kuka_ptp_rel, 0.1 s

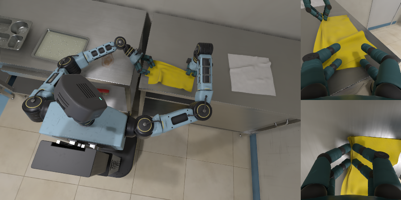R joints 89 69 -73 80 -93 106 11, 487 -463 924, -1 0 -100, -100 2 1, 0, tips 19 -6 130, 19 10 130, -19 9 131, -19 -7 131. L joints 73 0 -70 59 -54 64 -161, 454 -213 928, -36 -86 -37, -92 39 -2, 39, tips 19 28 131, 19 -28 131, -19 -28 131, -19 28 131. Torso joints 572. Camera -83 -220 1822, 36 -3 -93, 16 -98 9

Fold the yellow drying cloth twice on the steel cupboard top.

L: PTP_REL {A1 -0.07, A2 0.61, A3 -0.16, A4 1.05, A5 -0.35, A6 -1.18, A7 0.92}
L: GRIP(60.5)
L: SET_thumb({thumb_x 0.0, thumb_y 6.0, thumb_z 0.0})
L: SET_index({index_x 0.0, index_y -6.0, index_z 0.0})
L: SET_middle({middle_x 0.0, middle_y -7.9, middle_z -0.1})
L: SET_ring({ring_x 0.0, ring_y 7.9, ring_z 0.1})
